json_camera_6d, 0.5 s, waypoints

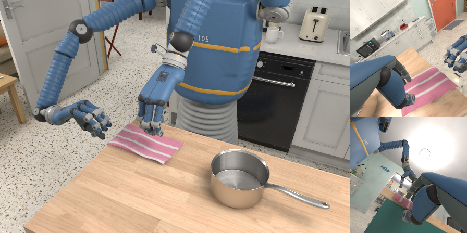R -306 55 1246, 79 61 -5, 43 -61 -67, 50, tips 27 37 198, 37 113 199, 7 113 200, -22 114 194. L -76 24 1097, -2 84 54, 49 -46 74, 50, tips 26 -37 198, 37 -113 200, 7 -113 200, -22 -114 194. Camera 737, 1 -82 -57
{"right": {"position": [-0.306, 0.055, 1.246], "rotation": [0.440, -0.508, 0.740, 0.427, -0.607, -0.670], "gripper": 0.050, "thumb": [0.027, 0.037, 0.198], "index": [0.037, 0.113, 0.199], "middle": [0.007, 0.113, 0.200], "ring": [-0.022, 0.114, 0.194]}, "left": {"position": [-0.076, 0.024, 1.097], "rotation": [-0.871, -0.280, 0.403, 0.490, -0.462, 0.739], "gripper": 0.050, "thumb": [0.026, -0.037, 0.198], "index": [0.037, -0.113, 0.200], "middle": [0.007, -0.113, 0.200], "ring": [-0.022, -0.114, 0.194]}}

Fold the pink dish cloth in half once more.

{"right": {"position": [-0.305, 0.056, 1.245], "rotation": [0.439, -0.509, 0.740, 0.427, -0.607, -0.671], "gripper": 0.050, "thumb": [0.027, 0.037, 0.198], "index": [0.037, 0.113, 0.199], "middle": [0.007, 0.113, 0.200], "ring": [-0.022, 0.114, 0.194]}, "left": {"position": [-0.143, 0.062, 1.144], "rotation": [-0.899, -0.251, 0.359, 0.438, -0.504, 0.744], "gripper": 0.049, "thumb": [0.026, -0.037, 0.198], "index": [0.037, -0.113, 0.200], "middle": [0.007, -0.113, 0.200], "ring": [-0.022, -0.113, 0.194]}}
